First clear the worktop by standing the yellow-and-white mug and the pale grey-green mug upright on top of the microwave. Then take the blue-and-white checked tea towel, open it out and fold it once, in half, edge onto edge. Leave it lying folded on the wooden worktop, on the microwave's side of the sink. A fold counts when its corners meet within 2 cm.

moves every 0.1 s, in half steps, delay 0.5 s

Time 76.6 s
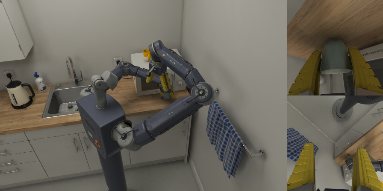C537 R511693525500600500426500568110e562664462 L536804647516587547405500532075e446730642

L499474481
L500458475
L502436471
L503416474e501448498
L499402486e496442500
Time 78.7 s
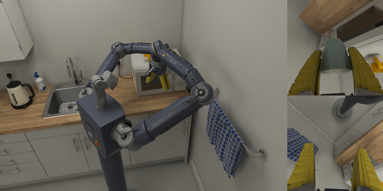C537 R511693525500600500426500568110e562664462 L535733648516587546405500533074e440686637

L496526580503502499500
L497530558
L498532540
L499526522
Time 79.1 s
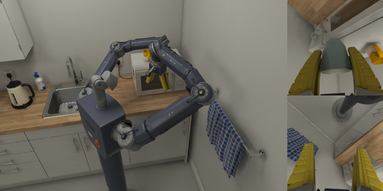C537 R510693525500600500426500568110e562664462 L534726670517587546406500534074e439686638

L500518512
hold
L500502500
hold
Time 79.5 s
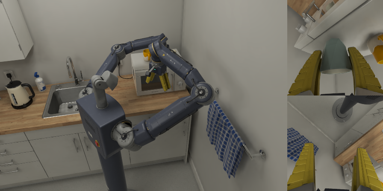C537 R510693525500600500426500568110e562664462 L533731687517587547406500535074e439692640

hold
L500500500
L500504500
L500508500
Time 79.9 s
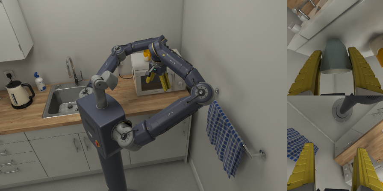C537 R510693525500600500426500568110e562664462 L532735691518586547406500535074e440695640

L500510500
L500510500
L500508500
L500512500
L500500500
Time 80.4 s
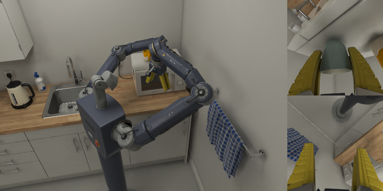C537 R511693525500600500426500568110e562664462 L532735690518586547406500535074e439695641

hold
hold
hold
hold
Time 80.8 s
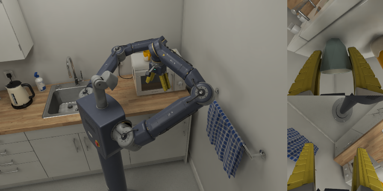C537 R510693525500600500426500568110e562664462 L532736690518586547406500535074e439696641

hold
L500500500500500500522
hold
hold
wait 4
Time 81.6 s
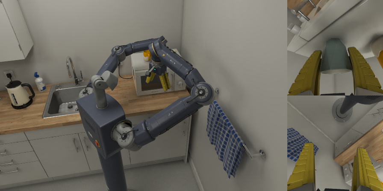C537 R511693525500600500426500568110e562664462 L532736690518586547406500535074e439696641

hold
hold
hold
L499496497
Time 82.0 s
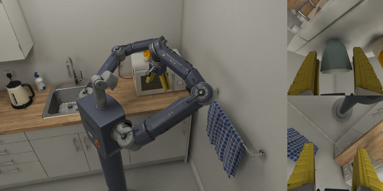C537 R511693525500600500426500568110e562664462 L532736690518586547406500535097e439696641

L499492495
L496478491
L492458482
L488438468
R500502500501502503500 L485426457497500501500
R503510502503506511500 L485432445487498502500
R506522501504512521500 L490454432476496505500
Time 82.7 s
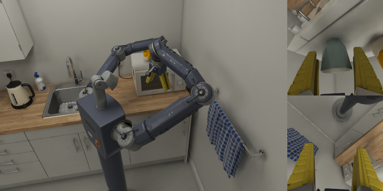C537 R511693525500600500426500568110e562664462 L532736690518586547406500535099e439695641

R511532501506518533500 L495488419466492508500
R513542505509524544500 L498518407454490513500
R517550507512526553500 L499536401445488515500
R518554505512528555500 L504544396443488516500
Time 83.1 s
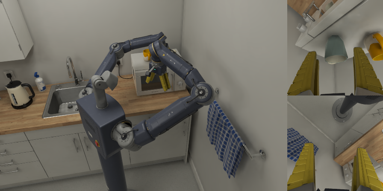C537 R510693525499600501427499568110e562664462 L530724684518586547407500536099e436688639

R520554505513530558500 L505546395444488517500
R521554503512530560500 L505546395446490518500
R523554504510528559500 L508542397448492519500
R525554505510526559500 L510542398449494521500e549548491
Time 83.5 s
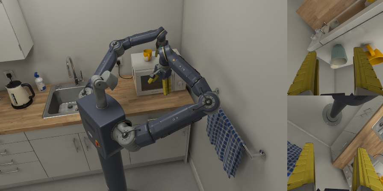C537 R512699525478597507438481576110e572680460 L528720668512596527405503531099e439682636

R529556502512526560500 L513542397449496521500
R534556501512528560500 L514542398450498520500
R533558498510528559500e466614402 L514538398450500520500
R535558499511526557500e459594403 L515534400449502521500
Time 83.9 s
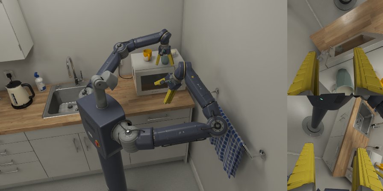C537 R516709526448583521464457583110e581711449 L529727649502600494403503522099e447687634

R539558497512526555500 L517532401449502521500
R541558493511526554500 L519530402446502522500
R545560489511524554500 L519526405443500523500
R551558488512524553500 L522520409441500524500
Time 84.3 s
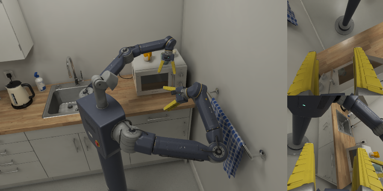C537 R522722527423548541508442581110e579740431 L532737625488589456402496519099e456697632

R556558483512522551500 L523516414441498524500
R560556479513520546500 L527512421440496525500
R564554477511520545500 L532508428439494527500
R566552473511520545500e442558469 L536506433441492531500
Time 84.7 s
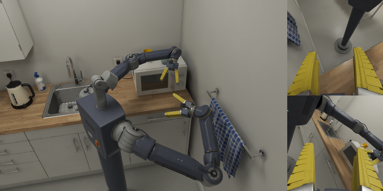C537 R530734526420511559546447572110e569759412 L535743604475564428403489523099e466710628

R556546474510516538500e448550478 L532506444452492528500
R531526486507510520500e471530490 L520504470472496516500e509542480
R506506497503502506500 Le506500494
Le503482502
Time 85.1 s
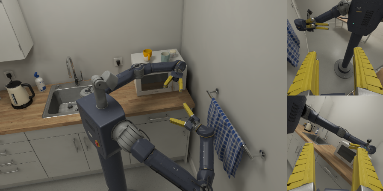C537 R542746523432478570573464559110e557776400 L540746586469524408405483528099e475728621

Le501480503
R500500500500500500460 L500502500500500500460e502480501
R518514489505506512460 L513502485486498513460
R544536472510514531460 L535504462467494530460
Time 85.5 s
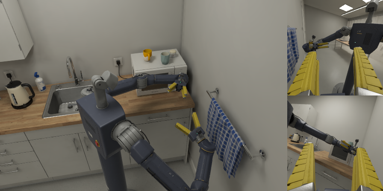C537 R553755518449459576586481548110e547785395 L546747576471488405408476531099e479744614

R559552457513520542500 L551510446457492540460
R563558453514522545460 L557508445455490543463
R561558450515524546460e426556485 L560514451458488545500
R561560445515526546471e422554488 L566524457461484544500
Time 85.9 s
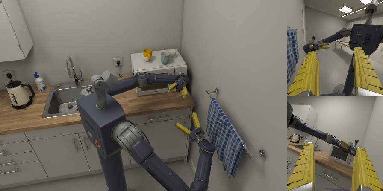C537 R553755518449458575586481548110e547785395 L546747576472487405408476531099e480740615

R562564436517526547500e417552492 L574534459465478542500
R562566432519526548500e415552495 L579544462467474541500
R559568428519528548500e415548500 L578554468470470540500
R558568427518528545500 L571564472475468536500
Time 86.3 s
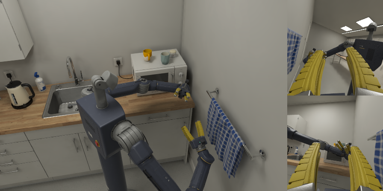C537 R562763512467444576593497538083e535795392 L554748568480461410413465534065e483752607

R553568422518528545500 L561580477477464533500e477566475
R553570420519528543500 L552594481477460528500e474574469
R548570419520526541500 L543604485479456525500e468582463
R548570419520526541500 L537608487481454526500e465586452
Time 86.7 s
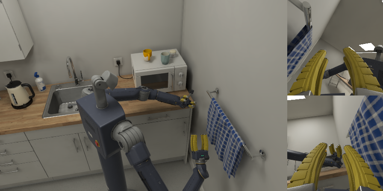C537 R576777498506430571594529521048e519806390 L570755558510434425422448535048e483765601

R544568419519526539500 L529610486484452528500e458586453
R541568420519526539500 L521612484486450529500e451588449
R539570419520524537500 L513614482488448533500e446588442
R537568420519524536500 L507614479489448535500e443586431
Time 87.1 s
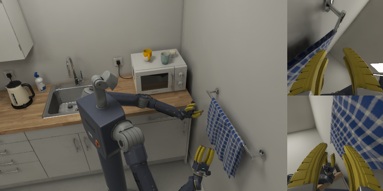C537 R588792482541429558583555509048e503813390 L583770553542428444428437528048e479779594

R531564426516522532500 L502606480492452534500
R526556434516520528500 L500594484494458531500
R521542450513516521500 L500572488496466523500
R514530467509512517500 L499548493496476516500
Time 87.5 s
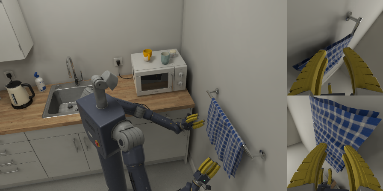C537 R597806465568438539566575504048e491818392 L589793550569433471433426513048e472796583

R510514483 L500526496498488508500
R503506495
L500502500499498502500
hold
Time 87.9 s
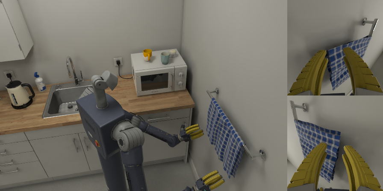C537 R604819449585452521548587505048e483822395 L590814546587450502450413498048e462812567

hold
hold
hold
R510490506e509500500 L511492497
